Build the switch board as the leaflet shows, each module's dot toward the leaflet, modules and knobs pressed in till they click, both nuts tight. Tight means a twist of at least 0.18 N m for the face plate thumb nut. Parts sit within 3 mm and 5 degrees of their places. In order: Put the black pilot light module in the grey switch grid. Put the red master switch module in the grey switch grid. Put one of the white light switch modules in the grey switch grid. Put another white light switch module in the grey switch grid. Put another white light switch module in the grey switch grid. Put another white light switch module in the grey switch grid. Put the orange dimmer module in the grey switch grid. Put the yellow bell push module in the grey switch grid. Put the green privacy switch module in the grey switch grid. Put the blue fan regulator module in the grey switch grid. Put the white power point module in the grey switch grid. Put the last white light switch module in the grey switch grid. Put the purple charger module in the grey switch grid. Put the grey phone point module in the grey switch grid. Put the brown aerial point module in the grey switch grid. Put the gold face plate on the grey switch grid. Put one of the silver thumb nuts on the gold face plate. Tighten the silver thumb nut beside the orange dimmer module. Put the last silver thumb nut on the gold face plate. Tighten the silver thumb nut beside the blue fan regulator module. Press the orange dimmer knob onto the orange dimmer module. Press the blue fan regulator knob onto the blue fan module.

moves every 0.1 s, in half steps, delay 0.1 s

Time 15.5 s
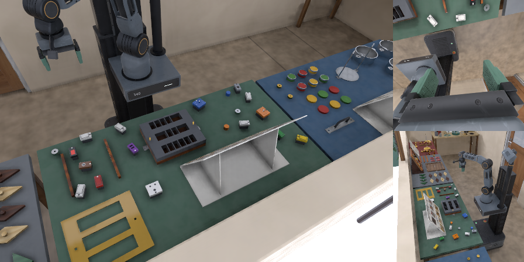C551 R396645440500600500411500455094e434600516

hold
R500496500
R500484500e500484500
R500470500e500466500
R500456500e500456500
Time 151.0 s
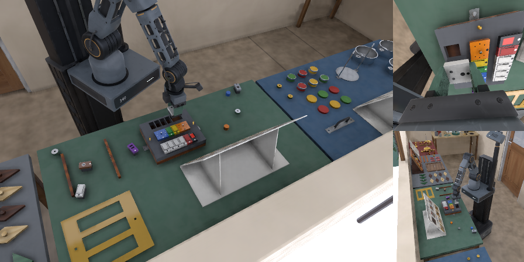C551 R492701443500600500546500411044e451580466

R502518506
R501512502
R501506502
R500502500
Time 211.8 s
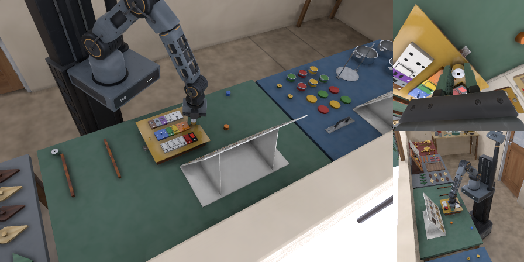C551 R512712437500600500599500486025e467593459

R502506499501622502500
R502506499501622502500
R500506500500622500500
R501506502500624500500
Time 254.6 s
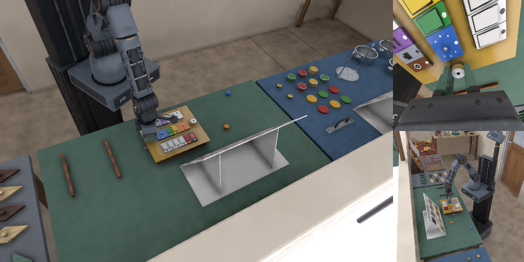C551 R467712413499600500515500401025e445587445

R502506499499624498500
R502506499500622500500
R503506498500622500500
R503506498500622500500
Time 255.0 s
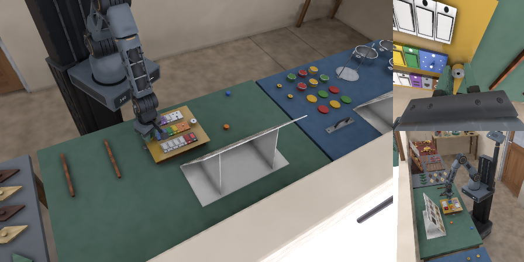C551 R467712414500600501432500427025e445587445

R503506498499622498500
R503506498497622500500
R502506499500624500500
R500506497500624500500
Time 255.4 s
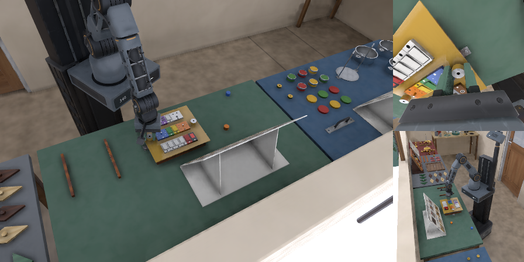C551 R467712414500600500400500507025e445587445

R500506497500622500500
R500506497499622498500
R499506498500622500500
R499506498500624500500
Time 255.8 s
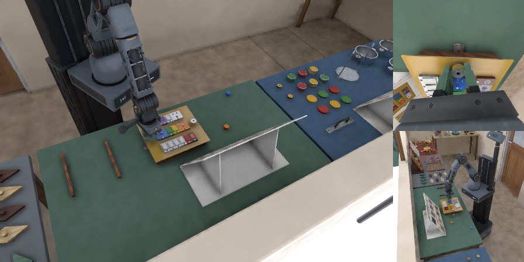C551 R467712414500600500444500583025e445587445

R499506498498624501500
R499506498498618501500
R499506498500598500500
R497506500500572500500
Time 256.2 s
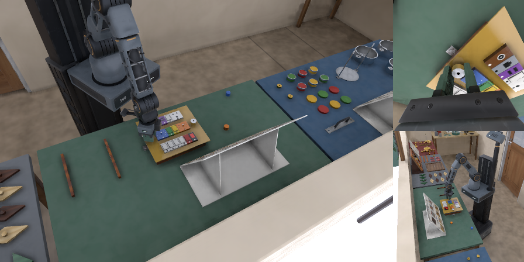C551 R467712413500600500526500597025e445587445

R497506500500540500500
hold
hold
R500500500
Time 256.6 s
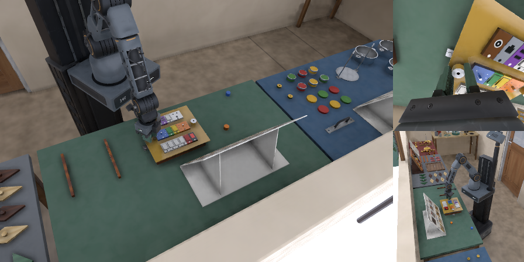C551 R467712413500600500549500587025e445587445

hold
hold
hold
R500502500500498500515
R498504501500496500511
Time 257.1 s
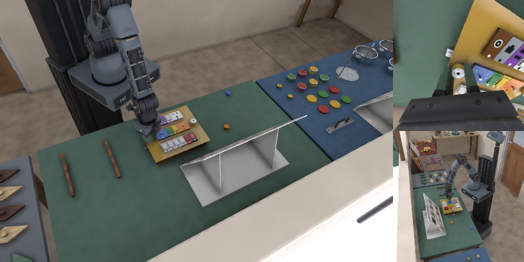C551 R467712413500600500549500587025e445587445

R498506501500494500500
R498506501500488500500
R500502500500470500500
R500498500500446500500
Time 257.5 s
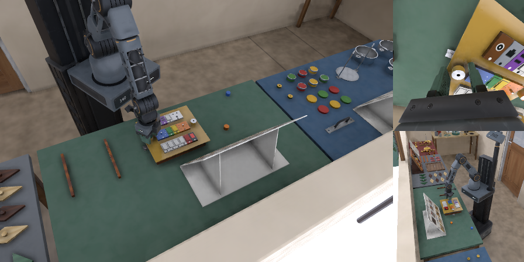C551 R467713414500600500542500591036e446587445

R500498500500418500500
R501500502500394500500
R501500502500382500500
R500500500500380500500
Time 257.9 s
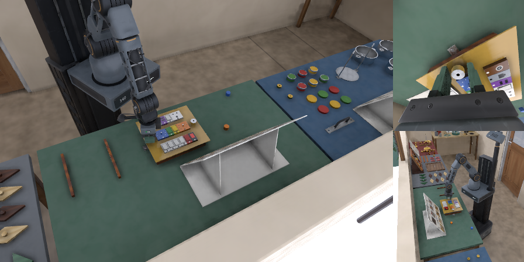C551 R467713414500600500478500598036e446587445

R499500498500380500500
R499500498500380500500
R500498500500380500500
R498498501500380500500
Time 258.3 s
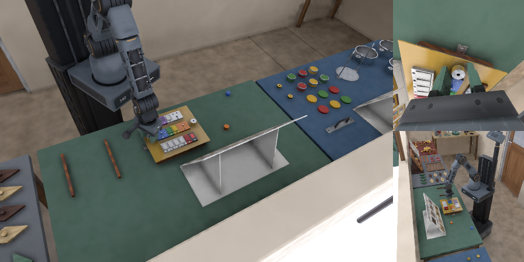C551 R467713414500600500410500544036e445587445

R498500501500380500500
R500500500501380502500
R500500500501380502500
R500500500500380500500
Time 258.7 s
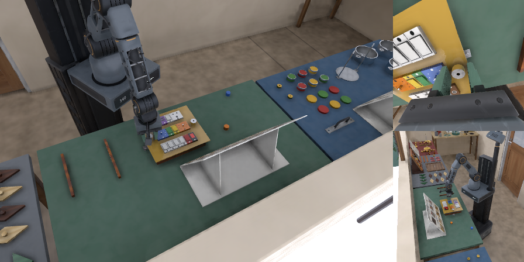C551 R467712414500600500409500459036e445587445

R500500500500380500500
R500500500500380500500
R500500500500380500500
R500500500500380500500
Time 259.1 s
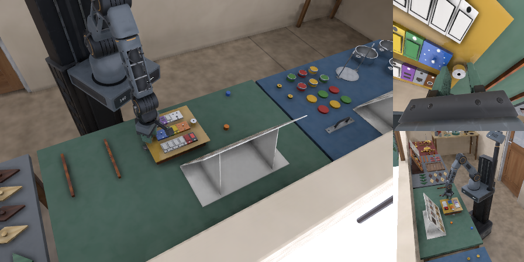C551 R467712414500600500475500403036e445587445

R500500500500380500500
R500500500500380500500
R500500500500380500500
R500500500500380500500
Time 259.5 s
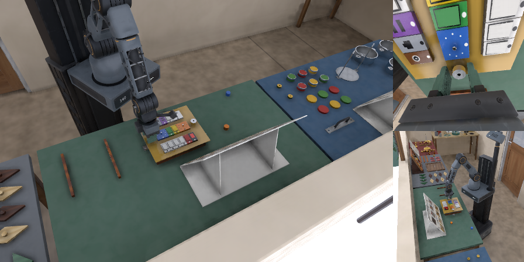C551 R467712414500600500559500419036e445587445

R500500500500380500500
R500500500500386500500
R500500500500406500500
R500500500500430500500
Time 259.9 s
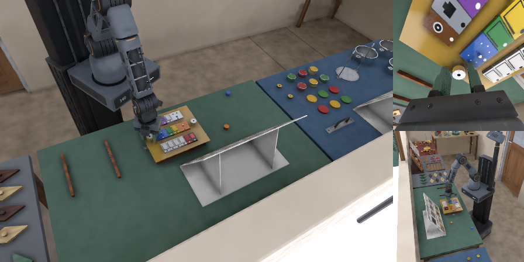C551 R467712414500600500600500491036e445587445

R500500500500462500500
hold
hold
R500498500500500500484
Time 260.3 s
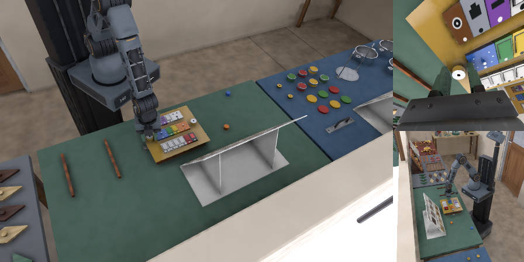C551 R467712414500600500599500515036e445587445

hold
R500500500
hold
hold
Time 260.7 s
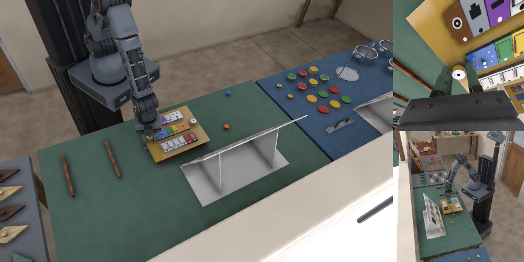C551 R467712414500600500599500515027e445587445

hold
R500500500500504500500
R500500500500526500492
R502500499500552500500
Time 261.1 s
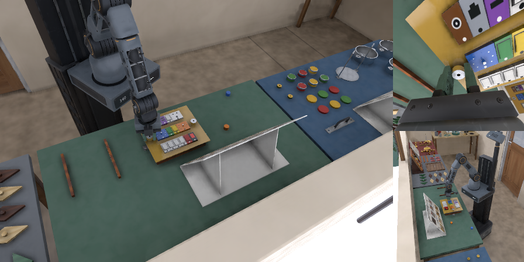C551 R467712414500600500599500512025e445587445

R500500500500584500500
R499500498498608501500
R499500498500618500500
R499500498500620500500
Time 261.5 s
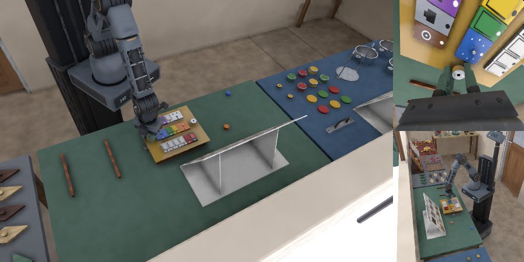C551 R467712414499600500586500449025e445587445

R497500500500622500500
R497500500500622500500
R497500500500620500500
R497500500500620500500
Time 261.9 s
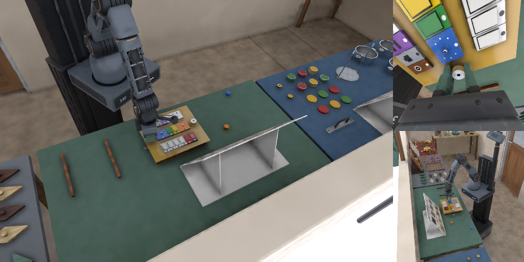C551 R467712414500600500514500401025e445587445

R498500501500622500500
R497500502500622500500
R497500502500620500500
R498500504501622502500
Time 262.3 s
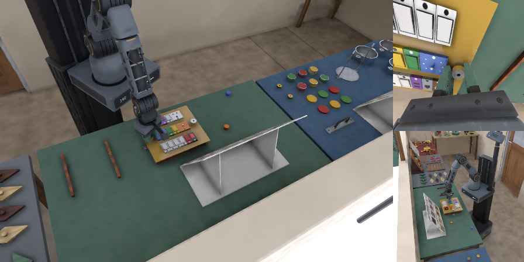C551 R467712413500600500431500427025e445587445

R498500504501622502500
R498500504500620500500
R498500504500620500500
R501500504500622500500
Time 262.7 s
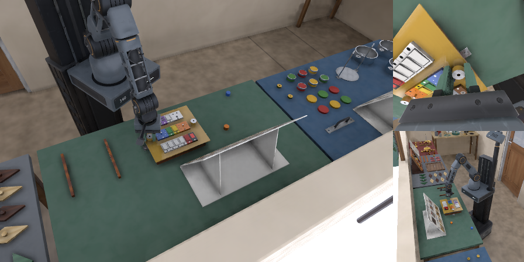C551 R467712413500600499400500508025e445587445

R501500504500622500500
R501500504502620499500
R502500503502620499500
R502502503500622500500
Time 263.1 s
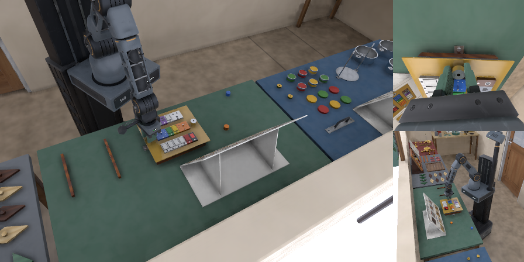C551 R467712413500600500444500583025e445587445

R502502503500622500500
R501502502499616498500
R503502500499596498500
R503502500500570500500
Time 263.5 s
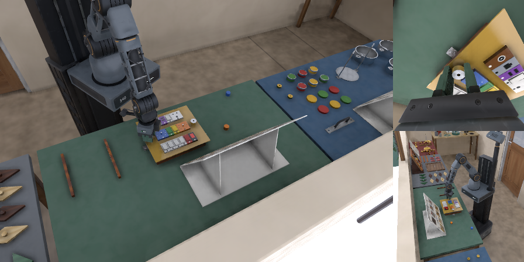C551 R467713414500600500527501596025e445587445

R503502500500538500500
hold
hold
R500500500500500500500
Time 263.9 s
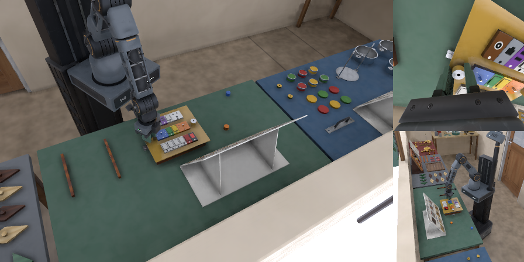C551 R467713414500600500550500587025e445587445

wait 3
R502500499500496500514
R503502500500494500511
R503502500500492500500
R502502499500488500500
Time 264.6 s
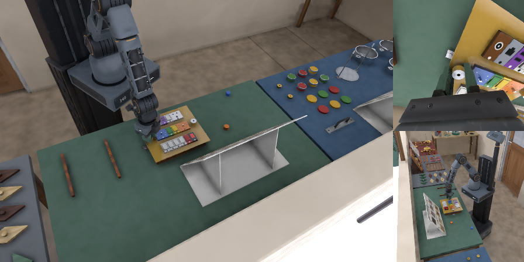C551 R467713414500600500548500588025e445587445

R502500499500470500500
R500498500500448500500
R500500500500418500500
R500500500500392500500
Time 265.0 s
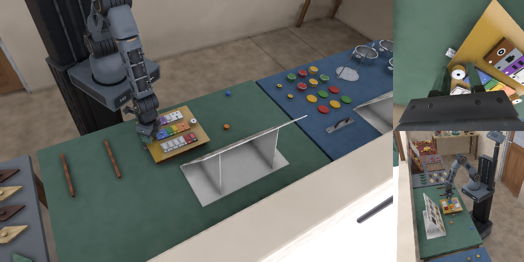C551 R467713414500600500527500596036e446587445

R500500500500382500500
R500500500500380500500
R500500500500380500500
R500500500500380500500
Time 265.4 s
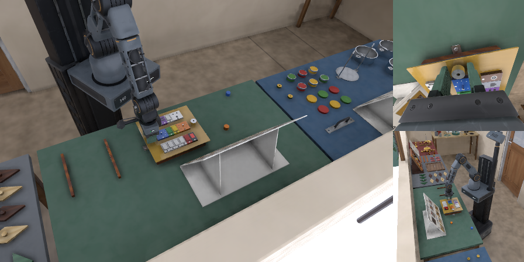C551 R467713414500600499447501585036e446587445

R500500500501380502500
R500500500501380502500
R500500500500380500500
R500498500500380500500
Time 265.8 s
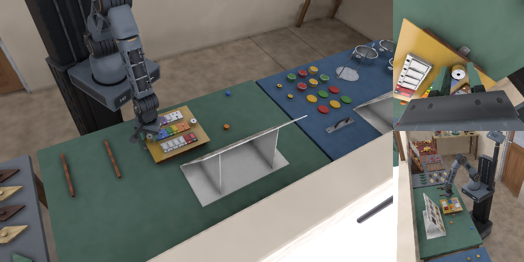C551 R467713414500600500401500513036e446587445

R500498500501380502500
R500500500501380502500
R500500500500380500500
R500500500500380500500
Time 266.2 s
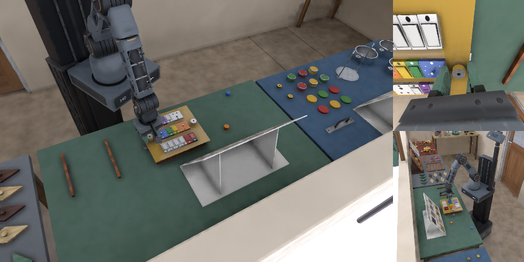C551 R467713414500600500428500431036e446587445

R499500498500380500500
R499500498501380502500
R499500498500380500500
R500500500500380500500
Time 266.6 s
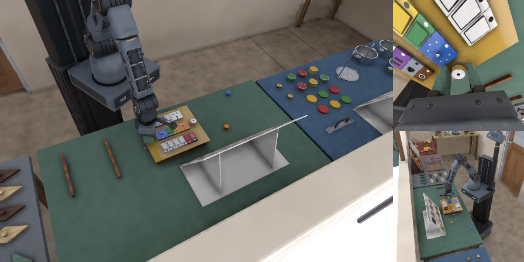C551 R467713413499600500508500400036e445587445

R500500500500380500500
R501500502500380500500
R500500500500380500500
R498500501500384500500
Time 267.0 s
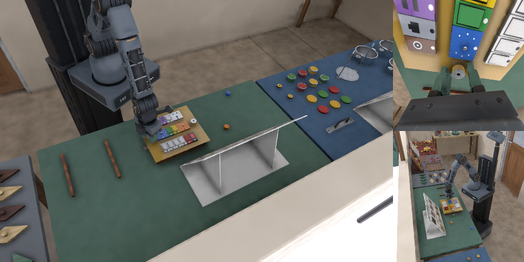C551 R467713414500600500582500443036e445587445

R500500500500406500500
R500500500500432500500
R500500500500462500500
R500500500
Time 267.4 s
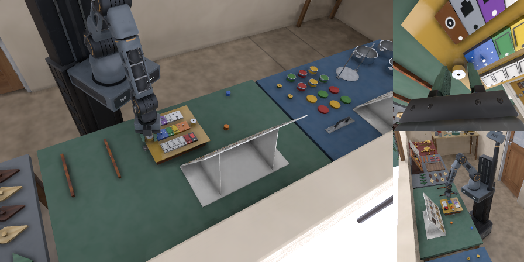C551 R467713414500600500600500509036e445587445

hold
hold
R500500500500500500484
hold
hold
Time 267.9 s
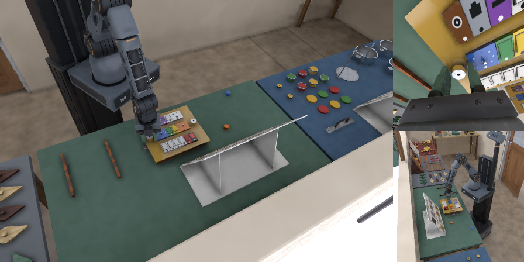C551 R467713414500600500599500515036e445587445

hold
hold
hold
R500500500500514500493
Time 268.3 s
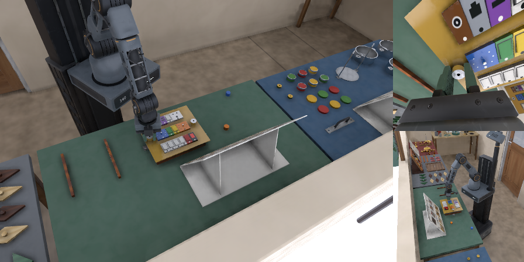C551 R467713414500600500599500515025e445587445

R500500500500538500500
R500500500500568500500
R500500500500596500500
R500500500500614500504
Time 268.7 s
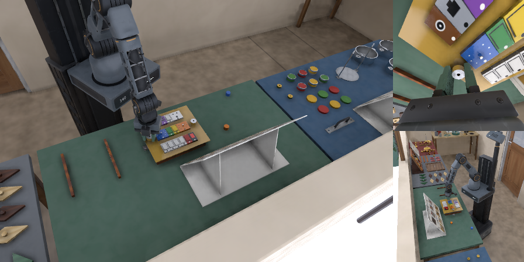C551 R467713414500600500598500479024e445587445

R500500500500620500500
R500500500500622500500
R500502500500622500500
R500502500500622500500
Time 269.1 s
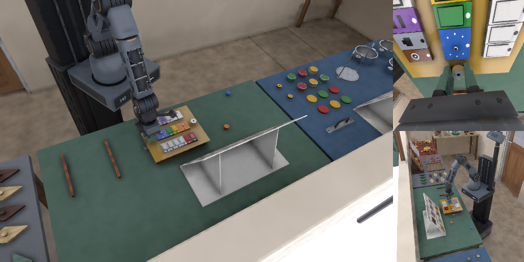C551 R467713414500600500546500411025e445587445

R498502501500622500500
R498502501500620500500
R498502501500620500500
R498502501500622500500
